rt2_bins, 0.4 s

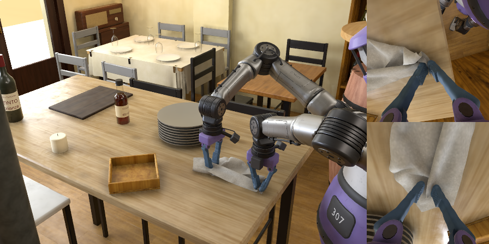R 455 -324 16, 0 0 -100, 82 58 0, 17. L 345 -154 18, 0 0 -100, -66 75 0, 2. Camera 738 740 711, -16 -88 -44, -98 19 -3

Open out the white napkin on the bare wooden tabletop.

0 128 128 134 129 128 128 212 128 128 128 128 128 128 251
